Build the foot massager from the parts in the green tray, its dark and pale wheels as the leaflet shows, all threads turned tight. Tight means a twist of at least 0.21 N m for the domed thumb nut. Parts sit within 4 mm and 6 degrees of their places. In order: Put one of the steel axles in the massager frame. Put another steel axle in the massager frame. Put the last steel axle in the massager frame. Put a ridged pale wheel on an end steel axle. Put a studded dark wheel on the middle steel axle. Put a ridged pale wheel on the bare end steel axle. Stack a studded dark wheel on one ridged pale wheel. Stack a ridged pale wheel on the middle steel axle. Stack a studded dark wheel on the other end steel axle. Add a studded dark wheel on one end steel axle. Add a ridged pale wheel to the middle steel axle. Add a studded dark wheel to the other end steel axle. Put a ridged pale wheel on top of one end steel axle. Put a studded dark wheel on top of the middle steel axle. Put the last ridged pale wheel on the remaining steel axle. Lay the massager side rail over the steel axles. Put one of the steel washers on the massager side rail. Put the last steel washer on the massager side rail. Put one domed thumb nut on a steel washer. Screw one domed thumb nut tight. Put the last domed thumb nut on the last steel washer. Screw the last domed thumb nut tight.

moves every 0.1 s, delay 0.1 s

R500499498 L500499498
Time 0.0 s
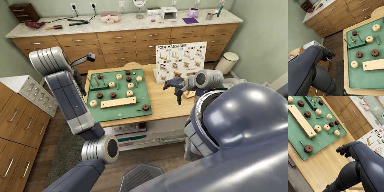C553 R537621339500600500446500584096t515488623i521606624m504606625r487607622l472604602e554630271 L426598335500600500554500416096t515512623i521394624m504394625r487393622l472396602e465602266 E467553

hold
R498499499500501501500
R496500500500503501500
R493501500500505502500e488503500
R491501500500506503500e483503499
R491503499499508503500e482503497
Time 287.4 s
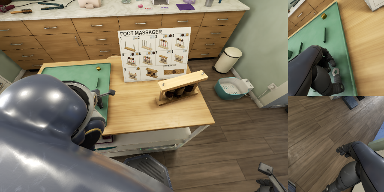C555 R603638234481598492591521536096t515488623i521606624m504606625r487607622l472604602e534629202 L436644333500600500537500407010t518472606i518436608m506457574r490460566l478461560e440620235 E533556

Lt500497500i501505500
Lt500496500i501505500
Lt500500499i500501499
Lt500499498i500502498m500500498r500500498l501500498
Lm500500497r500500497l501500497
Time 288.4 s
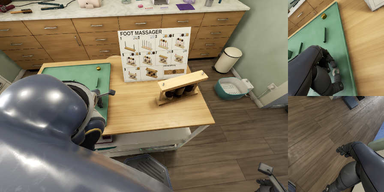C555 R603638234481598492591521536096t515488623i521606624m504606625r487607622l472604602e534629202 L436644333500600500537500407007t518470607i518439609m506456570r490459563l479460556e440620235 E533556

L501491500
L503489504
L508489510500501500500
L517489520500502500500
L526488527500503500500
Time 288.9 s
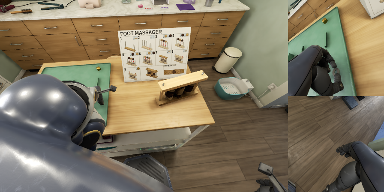C555 R603638234481598493591521536096t515488623i521606624m504606625r487607622l472604602e534629202 L438640335500600500537500407007t518470607i518439609m506456570r490459563l479460556e443623241 E533556

L535487527500504500500
L542486523500504500500
L546487519500504501500
L548487516500504501500
L548487514500504500500
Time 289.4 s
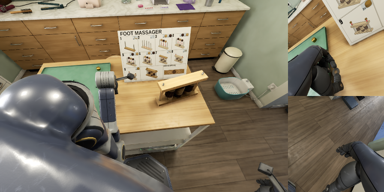C555 R603638234481598492591521536096t515488623i521606624m504606625r487607622l472604602e534629202 L461632350500600500529500404007t518470607i518439609m506456570r490459563l479460556e467631264 E533556

L548487514500504500500
L548487514500504500500
L548486514501504499500e536488514
L548486514501504499500e534486512
L548485513500505500500
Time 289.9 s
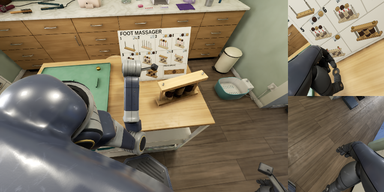C555 R603638233481598492591521536096t515488623i521606624m504606625r487607622l472604602e534629202 L485626357500600500523500403007t518470607i518439609m506456570r490459563l479460556e489626274 E533556

L547484513500505500500
L547484513500504500500
L547483512501504499500
L547481511501504499500
L546480509500504500500
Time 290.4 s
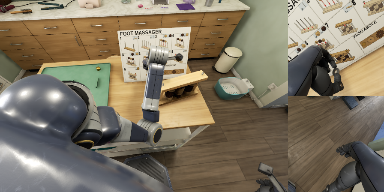C555 R602638233481598492591521536096t515488623i521606624m504606625r487607622l472604602e533628202 L512617365500600500514500401007t518470607i518439609m506456570r490459563l479460556e504616282 E533556

L546479507500504500500
L546479503501504499500
L547479499501504499500
L547479495500504500500
L546481490500504500500e519477498
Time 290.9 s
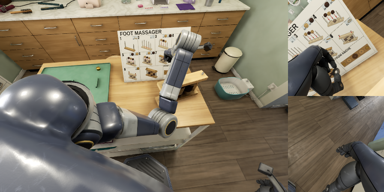C555 R602638233481598492591521536096t515488623i521606624m504606625r487607622l472604602e533628202 L539606368500600500507500400007t518470607i518439609m506456570r490459563l479460556e517604287 E533556

L546486485500504499500e517480493
L546490480500504499500
L542495478500504500500
L535500478500504499500t500499499i501505497m500500499r500500499l500500499
L524502483501503499500
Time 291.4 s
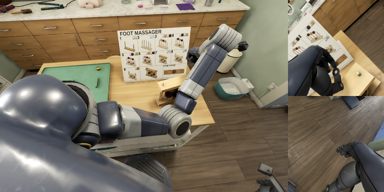C555 R602638233481598492591521536096t515488623i521606624m504606625r487607622l472604602e533628202 L565599360499600500499500400007t518470607i518439609m506456570r490459563l479460556e525593284 E533556

L514502489
L506501495
hold
hold
hold
hold
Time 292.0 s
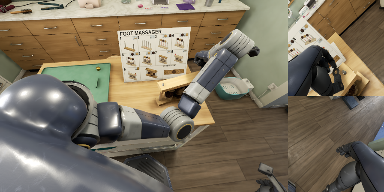C555 R602638233481598492591521536096t515488623i521606624m504606625r487607622l472604602e533628202 L573600355500600501497501400007t518470607i518439608m506456569r490459562l478460556e526592281 E533556

L498500499
L497500499
hold
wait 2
L502501500498500500500
L506503499496500500500
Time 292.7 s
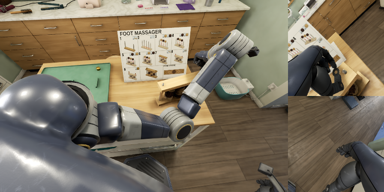C555 R602638233481598492591521536096t515488623i521606624m504606625r487607622l472604602e533628202 L572600355500600501497501400007t518470607i518439608m506456569r490459562l478460556e526593281 E533556

L506505499496500499500
L504505500
L502504500499500500500
L500504499
L498505499
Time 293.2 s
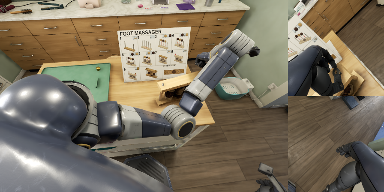C555 R602638233481598492591521536096t515488623i521606624m504606625r487607622l472604602e533628202 L575603355500600495497495400007t518470607i518439608m506456569r490459562l478460556e527591283 E533556

L498505499
L499506500
L499507500
hold
L499501499
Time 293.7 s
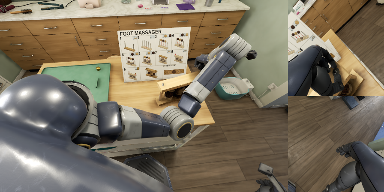C555 R602638233481598492591521536096t515488623i521606624m504606625r487607622l472604602e533628202 L575606355500600495497495400007t518470607i518439608m506456569r490459562l478460556e526592282 E533556

hold
hold
L498499500t499499499i501503499
Li500501500
Lt500501500i500499500
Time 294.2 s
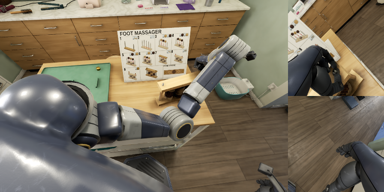C555 R602638233481598492591521536096t515488623i521606624m504606625r487607622l472604602e533628202 L575607354500600495497495400007t518470607i518439608m506456569r490459562l478460556e526593282 E533556

Lt500503500i499498500
Lt500504500i499496499
Lt500506501i499492500m500500502r500500502l500500501
Lt499503500m500500503l500500502
Lm500500504r500500502
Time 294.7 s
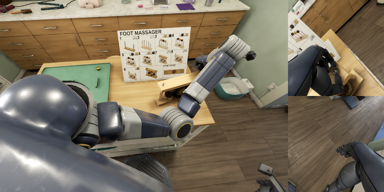C555 R602638233481598492591521536096t515488623i521606624m504606625r487607622l472604602e533628202 L575607355500600495497495400013t518474607i517435608m506457570r490459562l478460556e526593282 E533556

L499498499r500500502l500500502
L499493499t500500499r500500502
L497486501m500500501
L485481508500498500500
L471481515500496500500l501501501
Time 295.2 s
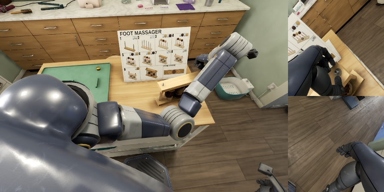C555 R602638233481598492591521536096t515488623i521606624m504606625r487607622l472604602e533628202 L575604355500600495496495400017t517476606i517430608m506457574r490459565l478460558e526591283 E533556

L461490522501496500500e496503509
L456501525501495500500
L453507525501494500500
L452510522500495500500
L451512517500495500500
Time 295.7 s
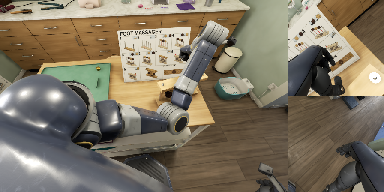C555 R602638233481598492591521536096t515488623i521606624m504606625r487607622l472604602e533628202 L555600366501600496505496400017t517476606i517430608m506457574r490459566l479461559e523594288 E533556

L450512513501494500500
L448511509501494501500
L448510506501495501500t500501500
L448509502501495500500e487514500
L447507499500494500500
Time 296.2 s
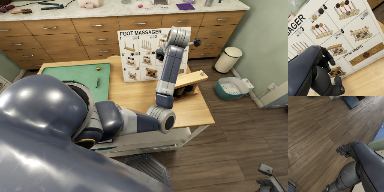C555 R602638233481598492591521536096t515488623i521606624m504606625r487607622l472604602e533628202 L527607373501600498515498401017t517476606i517430608m506457574r490459566l479461559e514604291 E533556

L447504496500494501500
L447503495500495501500i500499499
L447502494501495501500
L447500494501495501500i500499500
L447499493500494500500
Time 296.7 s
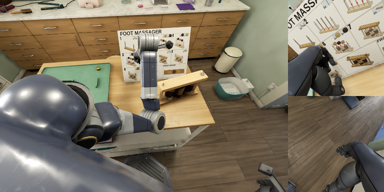C555 R602638233481598492591521536096t515488623i521606624m504606625r487607622l472604602e533629202 L498610372500600499526499403018t517477606i517430607m506457574r490459566l479461559e507611291 E533556

L448497492500494500500
L452495489500495501500
L458495488500496501500
L470496490501497500500
L481497493500498500500
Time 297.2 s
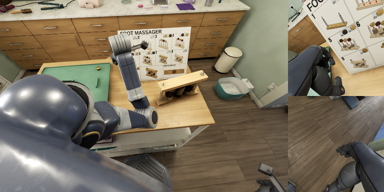C555 R602638233481598492591521536096t515488623i521606624m504606625r487607622l472604602e534629202 L471608367500600499535499406018t517477606i517429608m506457574r490459566l479461559e501613296 E533556

L491498496
hold
hold
hold
hold
hold
